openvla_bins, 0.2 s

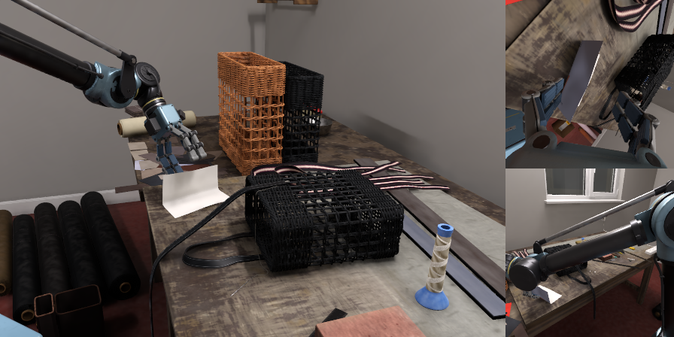R -171 -9 1129, 48 87 -9, 61 -41 -68, 100. Camera 496, 1 -93 -36

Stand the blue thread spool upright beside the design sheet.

124 102 122 137 125 138 213
